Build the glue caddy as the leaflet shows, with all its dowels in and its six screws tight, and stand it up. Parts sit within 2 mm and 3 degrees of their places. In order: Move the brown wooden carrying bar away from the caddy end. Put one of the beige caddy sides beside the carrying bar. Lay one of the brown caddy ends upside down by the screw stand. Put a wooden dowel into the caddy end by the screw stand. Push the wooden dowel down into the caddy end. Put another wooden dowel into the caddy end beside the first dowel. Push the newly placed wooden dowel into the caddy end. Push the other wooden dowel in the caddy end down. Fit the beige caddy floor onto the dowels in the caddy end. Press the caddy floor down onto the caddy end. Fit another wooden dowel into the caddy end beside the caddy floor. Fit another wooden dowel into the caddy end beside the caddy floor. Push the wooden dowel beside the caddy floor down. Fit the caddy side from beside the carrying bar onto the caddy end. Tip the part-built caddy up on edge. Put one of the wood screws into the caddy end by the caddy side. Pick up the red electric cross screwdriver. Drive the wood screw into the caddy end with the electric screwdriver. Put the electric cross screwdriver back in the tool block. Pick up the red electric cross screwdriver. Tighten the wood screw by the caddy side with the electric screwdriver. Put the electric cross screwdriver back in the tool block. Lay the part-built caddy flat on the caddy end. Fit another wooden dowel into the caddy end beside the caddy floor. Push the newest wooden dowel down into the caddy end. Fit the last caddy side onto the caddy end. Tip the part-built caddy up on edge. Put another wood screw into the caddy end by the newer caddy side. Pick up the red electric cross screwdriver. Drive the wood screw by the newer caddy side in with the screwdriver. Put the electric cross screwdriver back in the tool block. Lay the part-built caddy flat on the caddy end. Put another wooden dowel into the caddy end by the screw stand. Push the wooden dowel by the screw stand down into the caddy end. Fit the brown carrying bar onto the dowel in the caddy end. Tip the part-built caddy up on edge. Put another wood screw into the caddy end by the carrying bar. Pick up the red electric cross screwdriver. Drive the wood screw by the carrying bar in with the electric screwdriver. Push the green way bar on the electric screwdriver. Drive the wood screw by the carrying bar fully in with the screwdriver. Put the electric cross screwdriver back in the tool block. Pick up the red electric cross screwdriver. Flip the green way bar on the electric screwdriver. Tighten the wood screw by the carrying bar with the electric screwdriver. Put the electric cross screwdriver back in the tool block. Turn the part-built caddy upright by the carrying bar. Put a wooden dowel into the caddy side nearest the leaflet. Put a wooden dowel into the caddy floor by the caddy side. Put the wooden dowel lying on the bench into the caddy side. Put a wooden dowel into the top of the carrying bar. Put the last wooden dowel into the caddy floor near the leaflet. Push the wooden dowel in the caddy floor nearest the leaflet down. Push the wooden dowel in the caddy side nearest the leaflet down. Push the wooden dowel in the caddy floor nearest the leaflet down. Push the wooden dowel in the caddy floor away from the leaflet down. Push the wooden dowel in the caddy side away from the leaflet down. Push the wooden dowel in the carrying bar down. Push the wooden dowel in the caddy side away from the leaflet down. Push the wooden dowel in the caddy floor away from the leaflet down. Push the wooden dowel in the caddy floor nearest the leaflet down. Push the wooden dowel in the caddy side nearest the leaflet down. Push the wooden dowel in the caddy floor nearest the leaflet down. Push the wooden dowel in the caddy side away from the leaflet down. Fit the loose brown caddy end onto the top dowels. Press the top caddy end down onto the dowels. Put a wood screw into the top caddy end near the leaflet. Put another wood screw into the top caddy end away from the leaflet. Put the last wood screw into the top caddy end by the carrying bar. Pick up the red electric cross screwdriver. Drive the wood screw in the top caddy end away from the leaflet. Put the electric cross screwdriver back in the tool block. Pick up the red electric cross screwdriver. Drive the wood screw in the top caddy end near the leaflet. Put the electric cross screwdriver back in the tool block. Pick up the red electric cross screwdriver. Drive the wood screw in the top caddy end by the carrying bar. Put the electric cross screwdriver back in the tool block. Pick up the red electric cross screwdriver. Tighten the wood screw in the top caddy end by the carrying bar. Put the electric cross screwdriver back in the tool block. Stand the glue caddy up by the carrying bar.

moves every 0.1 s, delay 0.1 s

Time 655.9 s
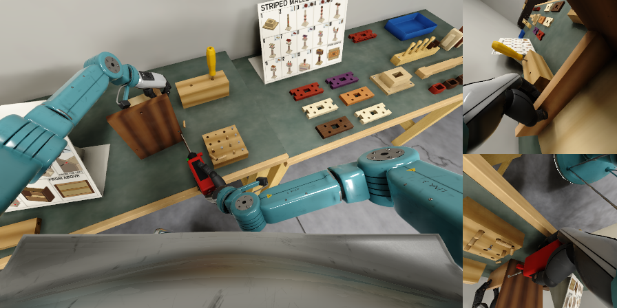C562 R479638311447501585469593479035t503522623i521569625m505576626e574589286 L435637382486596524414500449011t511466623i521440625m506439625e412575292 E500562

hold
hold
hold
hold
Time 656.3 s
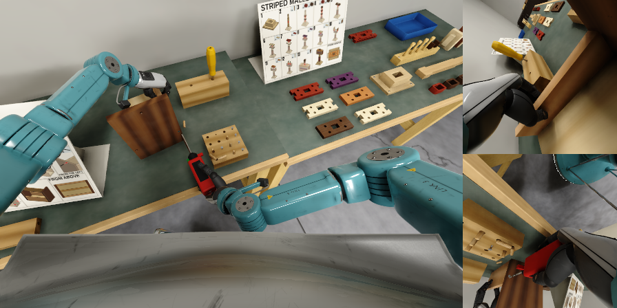C562 R479638311447501585469593479035t502522623i521569625m505576626e574589286 L435637382486596524414500449011t511466623i521440625m506439625e412575292 E500562

R500500499
hold
Rt507534489
hold
hold
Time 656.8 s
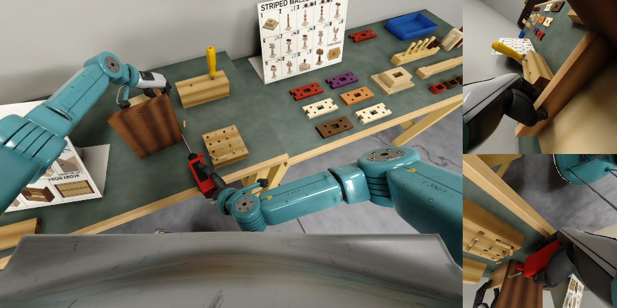C562 R479638311447501585469593479035t501522622i521568625m505576626e574589286 L435637382486596524414500449011t511466623i521440625m506439625e412575292 E500562

R503493499t508531491i500480493m500485496
R505486498t508530492i500481494m500486496
R508480498499501501500t508529492i500482494 Lt509456474m498516492
R509476499498502501500t508528492i499483494
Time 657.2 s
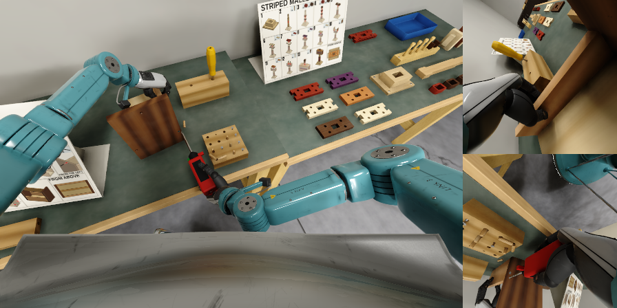C562 R481633310447502585468592478035t500522622i522568625m506576626e577587287 L435637382486596524414500449011t510466623i521440625m506439625e412575292 E500562

R508475503494505502500t508528493i499484495m500487496
R506478508491508504500
R504481512489509505500
R503483513489510504500
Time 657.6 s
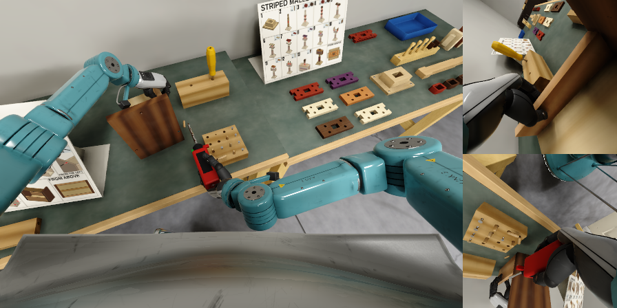C562 R483625312454508588463589473035t501522622i522568625m506576626e579584289 L435637382486596524414500449011t510466623i521440625m503439625e412575292 E500562

R503484513489510504500
R503483513489510505500
R503482514489510505500
R503482514489510504500t507527493i498485495
